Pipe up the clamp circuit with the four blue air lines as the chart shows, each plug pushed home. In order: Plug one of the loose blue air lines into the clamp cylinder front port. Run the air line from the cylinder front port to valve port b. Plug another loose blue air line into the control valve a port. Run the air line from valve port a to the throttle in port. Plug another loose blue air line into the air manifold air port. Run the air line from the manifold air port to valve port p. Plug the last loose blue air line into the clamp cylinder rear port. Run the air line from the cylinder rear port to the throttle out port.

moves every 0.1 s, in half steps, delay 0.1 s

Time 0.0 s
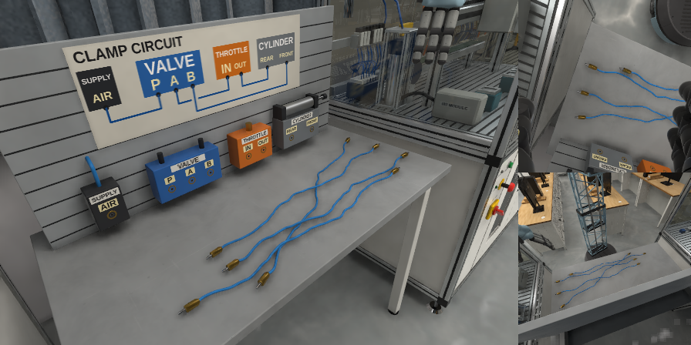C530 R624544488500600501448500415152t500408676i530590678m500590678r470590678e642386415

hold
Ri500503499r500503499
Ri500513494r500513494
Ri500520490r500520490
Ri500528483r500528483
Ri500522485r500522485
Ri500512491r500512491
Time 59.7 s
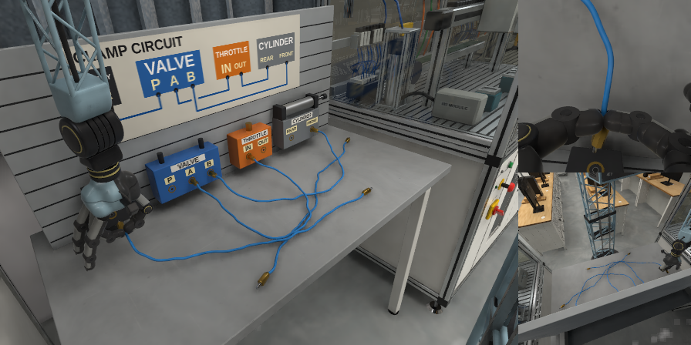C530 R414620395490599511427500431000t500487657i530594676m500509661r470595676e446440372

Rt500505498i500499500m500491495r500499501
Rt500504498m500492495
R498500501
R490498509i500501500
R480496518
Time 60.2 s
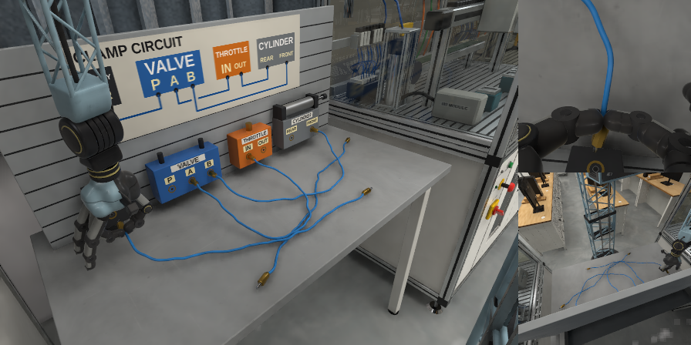C530 R414620395490599511428500431000t500487658i530593676m500509661r470594677e446440371

R475496522
R474498520r500500499
R478502519
R483504515
R491504511r500501500
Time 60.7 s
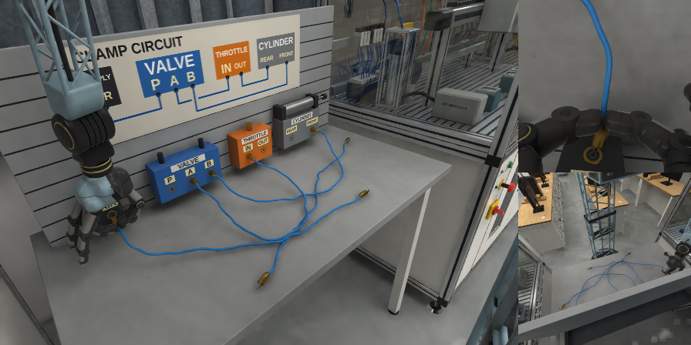C530 R408620400490599511428501431000t500487658i530594676m500509661r470594676e446442372

R492502508
R494502508
R496502507
R500500506501500502500
R502498506
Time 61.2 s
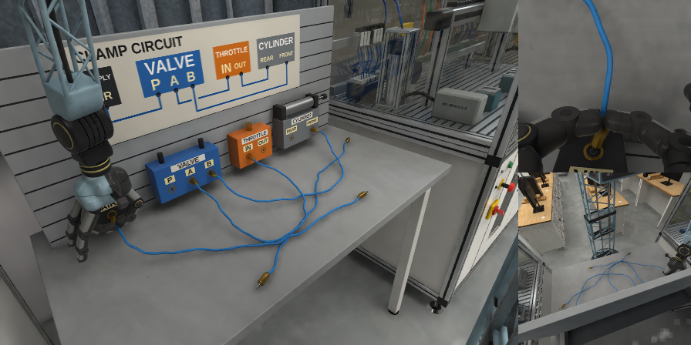C530 R406621402490599511428501431000t500487658i530594676m500509661r470595676e446443373

R502496508503498503500t500505497m500490494
R501496510503496503500t500506497m500489493
R493496519504494505500t500507496m500487492
R484494525504496505500t500508496m500486492
R480494526503498503500t500508495m500485490
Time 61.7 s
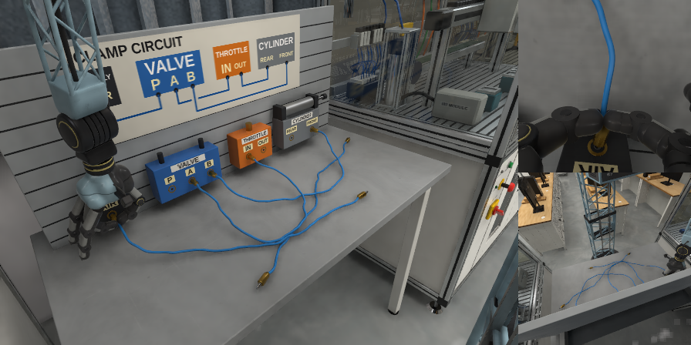C530 R407620404488598512430500429000t500487658i530594676m500509661r470595676e447443375

R478494527t500509495m500484490
R483496521
R484496519
R494498508
R501500496
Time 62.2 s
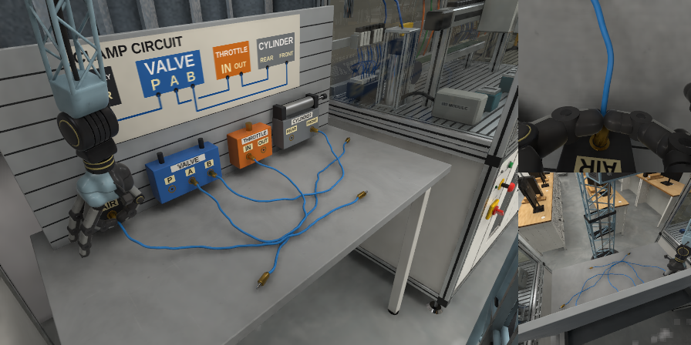C530 R406620406487598513430500428000t500487658i530594676m500509661r470595676e447443376

R503502495
R501500496500500500500
R501500498t500506497m500488493r500499500
Rt500507496m500487492
Rt500504498i500499500m500491495
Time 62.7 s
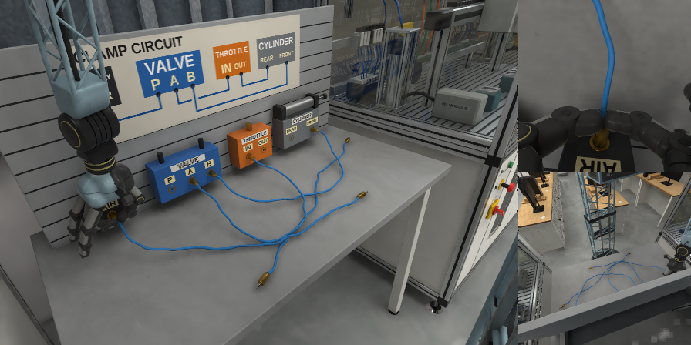C530 R406620406486598514430500428000t500487658i530594676m500509661r470594676e447443375

Ri500499500m500492495r500501500
Rt500500499i500508496m500497497r500508496
R501500498t500493499i500517491m500507498r500520489
R503498495t500489501i500523487m500514499r500519489
R505496495t500488501i500517489m500514500r500521486
R507484496t500492500i500514489r500515489
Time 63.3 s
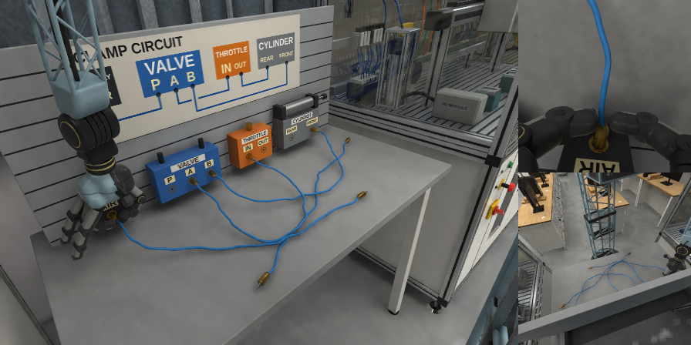C530 R406620405486598514430500428009t500482657i530609669m500514660r470610668e447442375

R515470494t500496500i500510492
R536454494500508500500t500499500m500501500
R562448497500518500500
R587458507501528502500
R604474515499532502500e522456548
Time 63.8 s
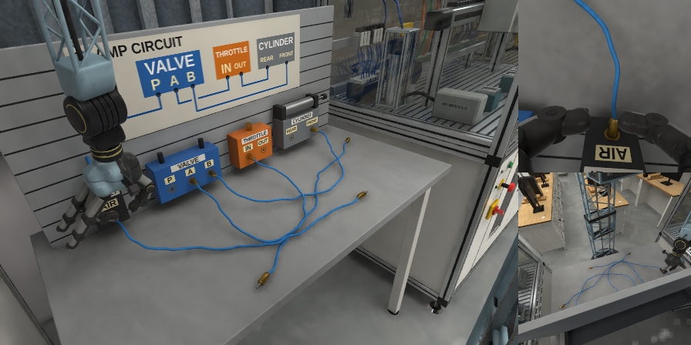C530 R415610404486598515425500434026t500474658i530625657m500524660r470625657e447432376

R608490522498532501500e529472567
R606498529500532500500e529488569
R607504526500534500500e532498570
R610504523499534502500e538498577
R610504523499534502500e546502585
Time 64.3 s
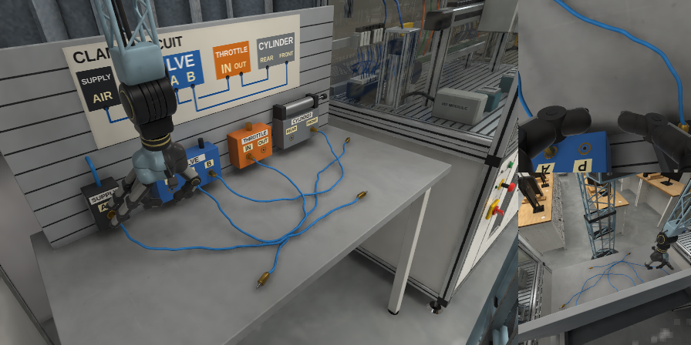C530 R443609410490598518409498459026t500474658i530625657m500524660r470625657e454425391

R611504527501532502500
R611500527500532500500
R611496525498532501500
R611496527499534502500
R614498531499534502500
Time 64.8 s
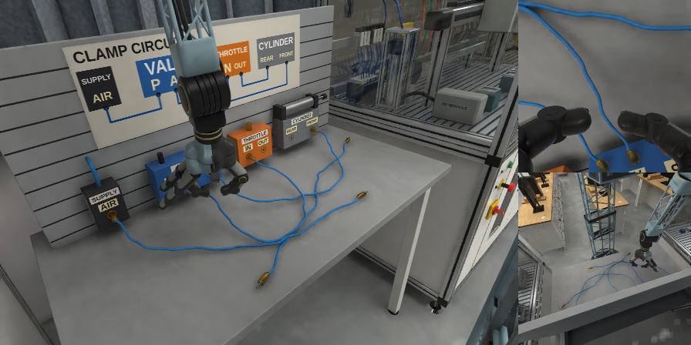C530 R471608416493598520401496487026t500474658i530625657m500524660r470625657e467426412

R615500534501532502500e586512592
R615502533501532502500
R615504526501534502500
R613502525499532502500
R609502526499532502500
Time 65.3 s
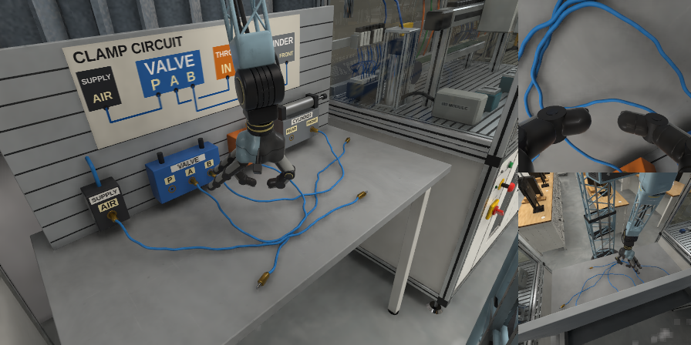C530 R500609423497598522402494517026t500474658i530625657m500524660r470625657e489429435

R611502527499532502500e608512568
R612502529501534502500e613508564
R612498529500534500500e620504558
R612498531500534500500e624504551
R610500532499532502500e624502542
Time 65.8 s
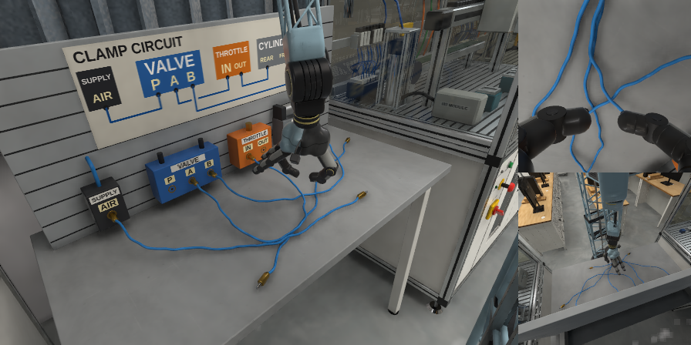C530 R529609431502598521411492545026t500474658i530625657m500524660r470625657e517432452

R610508532499532502500e620506535
R608516530501534502500e623512530
R606530529501534502500
R597540527501532502500
R576540518501528502500
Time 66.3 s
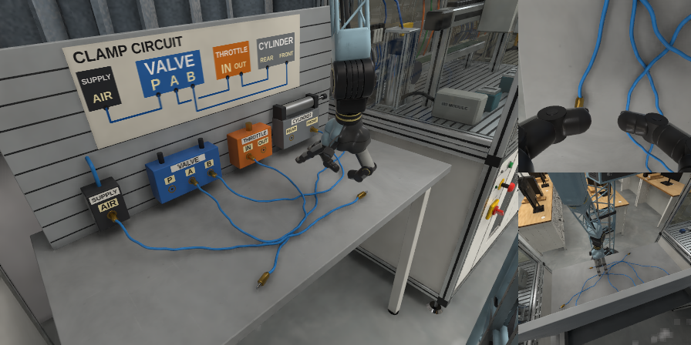C530 R556613438506598520428491569026t500474658i530625657m500524660r470625657e549435461

R550534509501524502500
R524518504500514500500
hold
R498500501500500500500
R500500500
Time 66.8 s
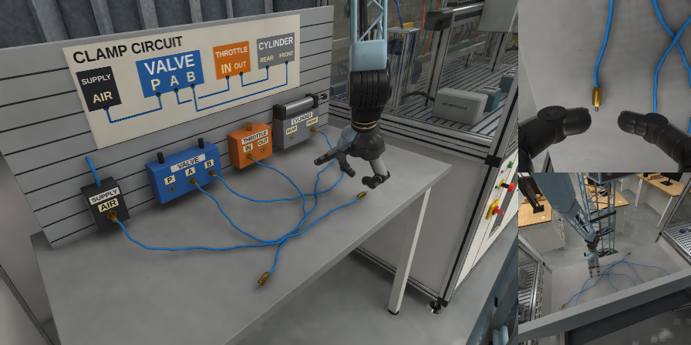C530 R565619440508598519438490578026t500474658i530625657m500524660r470625657e562441462

hold
hold
hold
R497518497t500504500m500496500
R494538493t500502499m500498499
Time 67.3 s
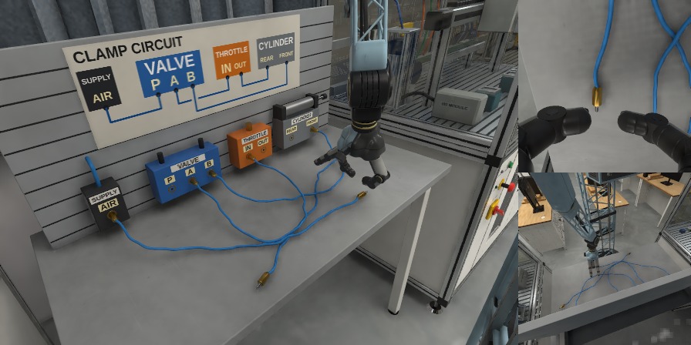C530 R565619440508598519438490578026t500474658i530625657m500523660r470625657e563441462

R493556491t500505498i500497503m500493497r500497502e499560498
R496560493t500502500i500499500m500498500r500500499
R498554494t500501499i500499500m500497499r500500499
R499542498t500504498i500496503m500493497r500495504
R499526498t500501501i500502499m500500501r500502499
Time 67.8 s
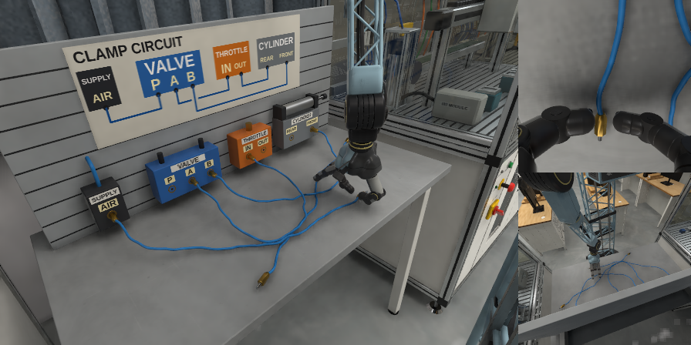C530 R564633439508598518438491578017t500478657i530623658m500518659r470623657e562454461

R501516498t500502500i500500501m500498500r500500501
Rt500499502i500503498m500504503r500503497
Rt500499501
hold
Rr500503497
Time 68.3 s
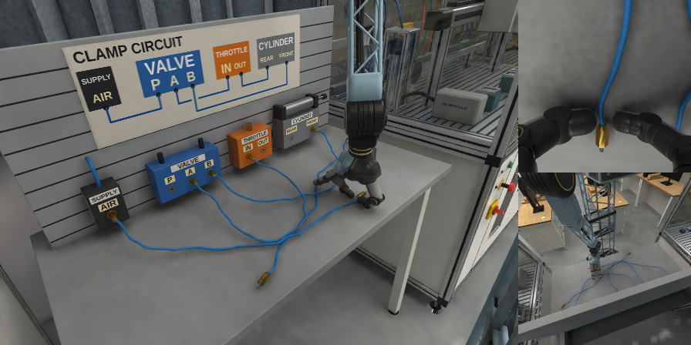C530 R564635438508598518438490578015t500480657i530624658m500518660r470621661e562457461

Rt500501501m500498500
Rt500505501m500495500
R502502501m500495500
Rt500504500m500495500
Rt500503500m500495500
R502502501t500503501m500495500
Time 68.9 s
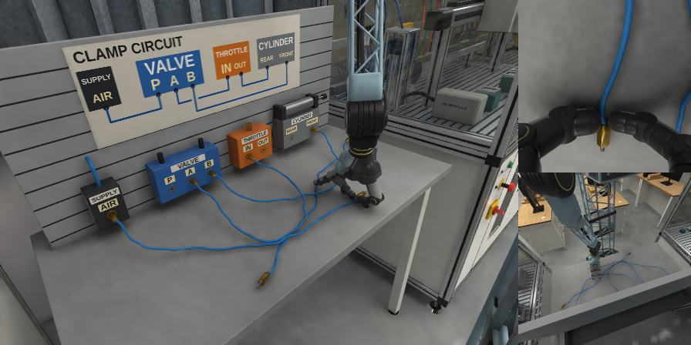C530 R565635438508598518438490578005t500485658i530623658m500513660r470620661e562457461

R502502501m500495500
R503502503t500504500m500500499
R503500503t500504500m500500499
R501492502t500504500
R499478498500498500500t500504500
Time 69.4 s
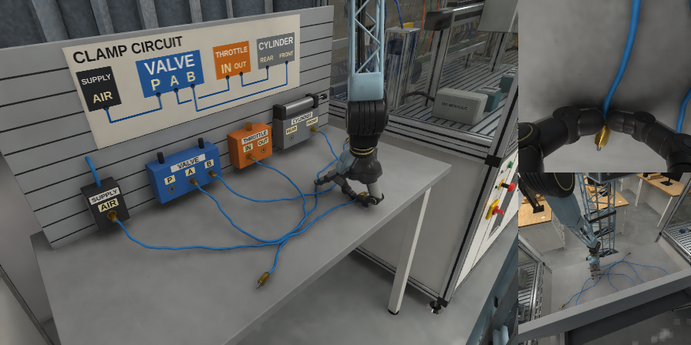C530 R565635439508598518438490578001t500488658i530623658m500512661r470620661e562457461

R495454497500490500500t500505500
R491432496499480498500t500501498i500501499m500496497e483432505
R476412494499470498500t500504497i500498502m500491495r500501499e463416502
R459406488499464498500t500506495i500494505m500486493r500498502
R435420483499462496500t500508494i500491507m500484491r500494504
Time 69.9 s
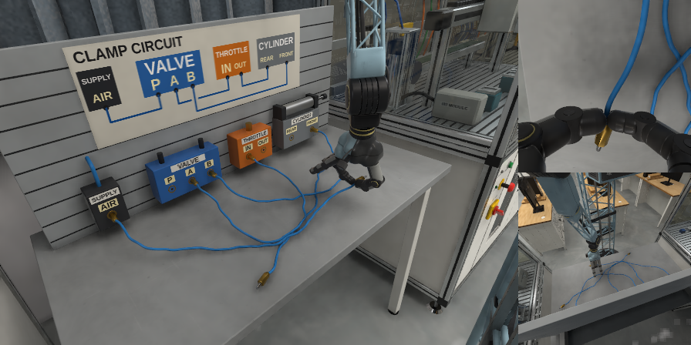C530 R562620438506598519426491567000t500490658i530622660m500512661r470619662e559445462

R413442478499464496500i500491507m500484491r500493505e391444482
R394472477497464497500i500494504r500494505e379470475
R388492477499462496500t500508495i500497502r500492505e373488469
R388500479499462496500e371496461
R390498479499462498500r500497502e371492453
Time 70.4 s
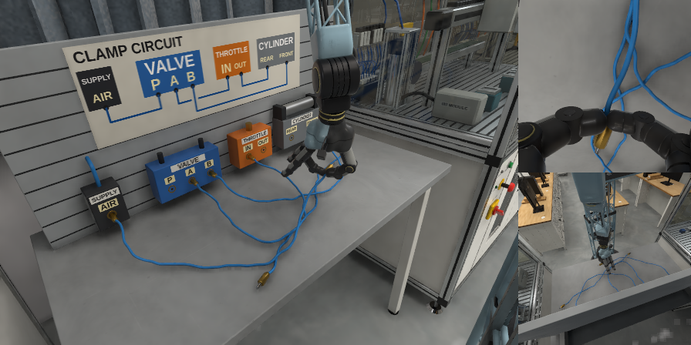C530 R538610433502598520408494539000t500490658i530606672m500512661r470607671e532433457

R390494479499462498500e377488447
R389496475499462498500i500502498
R389500475499464496500
R391504474497464497500
R390504477499462498500
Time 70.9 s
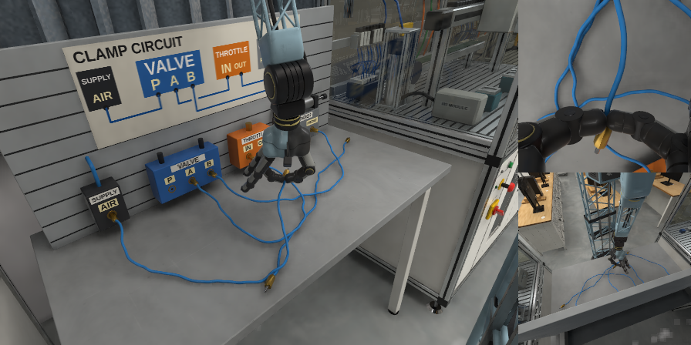C530 R510609427498598519400496507000t500490658i530603674m500511661r470605672e501430443

R392500478499462498500
R390500479499462498500e418488427
R388500477499464498500
R387500475499464498500
R387502475498462499500
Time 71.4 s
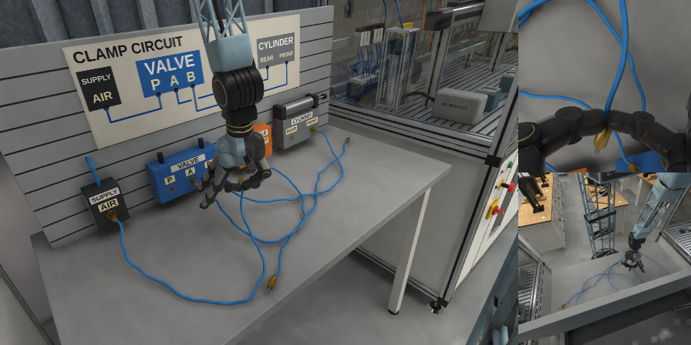C530 R482610421494598517403498474000t500490658i530602674m500511661r470605672e478428424

R389510483498462499500
R391520497499462498500
R396530514499462498500
R406536522499464498500
R428536524499468498500
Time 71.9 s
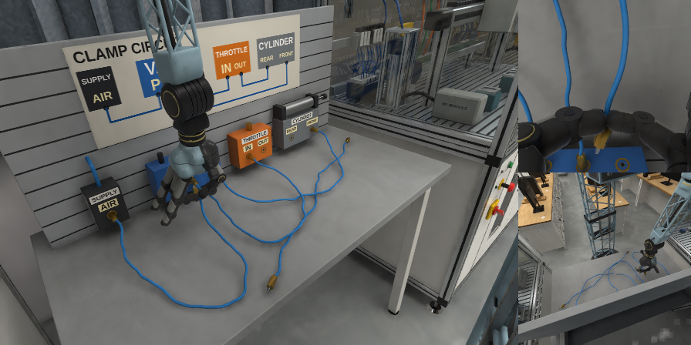C530 R454615420491599513417500444000t500490658i530602674m500511661r470605672e463430407

R452530522499474498500
R475516513500484500500
hold
hold
hold
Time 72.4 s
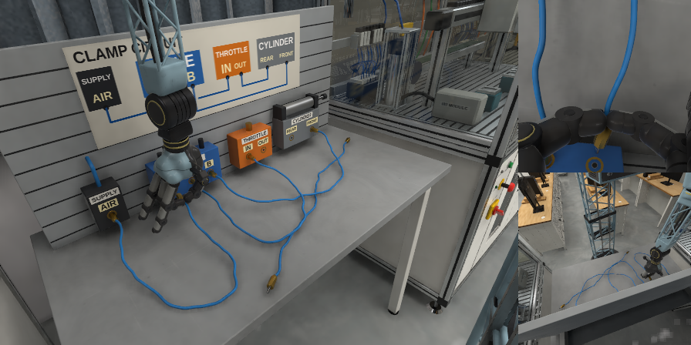C530 R445620424491599511427501431000t500490658i530602674m500511661r470605672e462437406

R491500511
R481500522
R483500519
hold
hold
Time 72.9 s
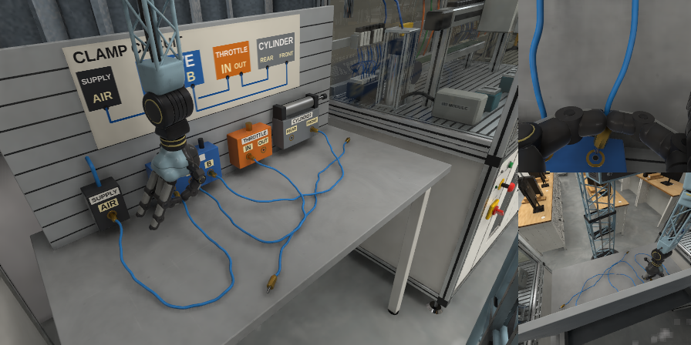C530 R442620427490599511427501431000t500490658i530602674m500511661r470605672e462437407

hold
R497500505
R494500508
R494502510
R494502510
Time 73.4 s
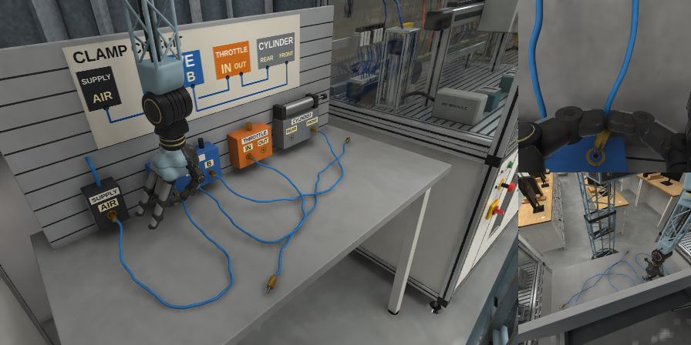C530 R442620428490599511427501431000t500490658i530602674m500511661r470605672e462437407

R494502510
R494502508
R495502505
R495502504
R499500504501498502500
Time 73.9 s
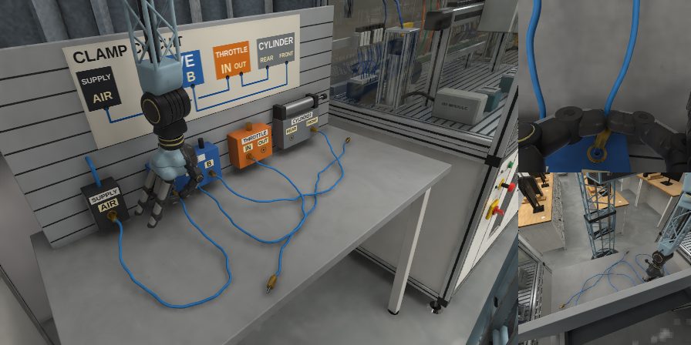C530 R440621430490599511427500431000t500490658i530602674m500511661r470605672e463438407

R504498505
R506496507503496503500
R502494508503496503500
R494494516503496503500
R484496525504496505500
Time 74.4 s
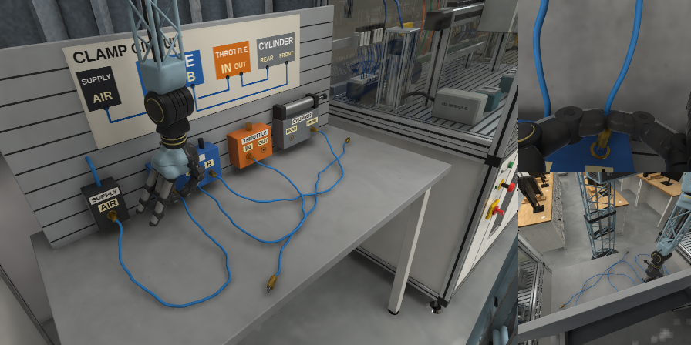C530 R441620431488599512429500429000t500490658i530602674m500511661r470605672e464438409

R478496527
R478496525
R481496522502500501500
R484496517502500501500
R495498505
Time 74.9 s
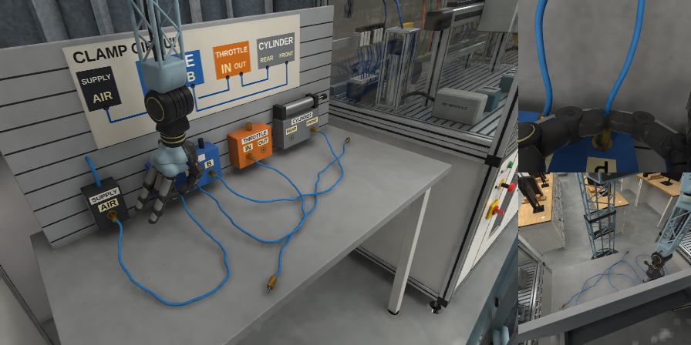C530 R439620433487598513431500428000t500490658i530602674m500511661r470605672e464439410

R505500495
R506500492
hold
hold
hold
R505502496t500506496i500503498m500487492r500505497
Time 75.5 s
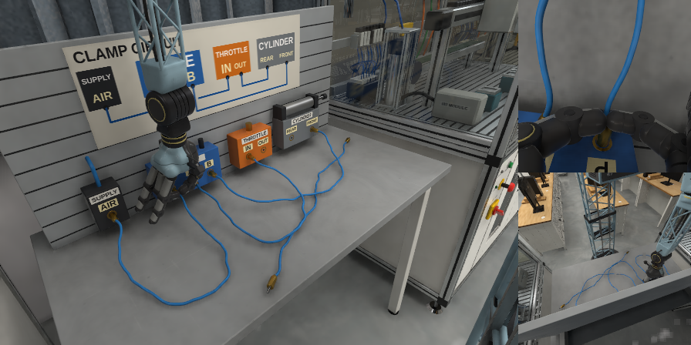C530 R439620433486598514431500428000t500490658i530602674m500511661r470605672e464438409

Rt500498498i500513491m500497495r500505496
Rt500488500i500520485m500508498r500511492
R507498494t500485500i500519487m500512499r500516487
R506486492t500486501m500513501r500514488
R506470492t500492500i500506495m500507501
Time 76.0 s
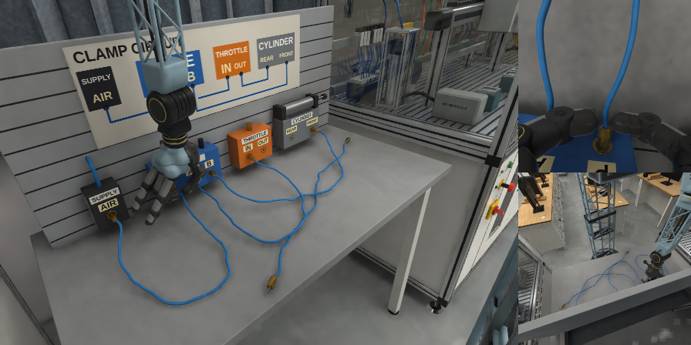C530 R440620432486598514431500428012t500482657i530614666m500517659r470616664e464438409

R517450493499506498500t500497500i500507494r500504497
R536438496499512496500
R561438512498518494500
R585452528498522492500i500501499
R600476547496524493500
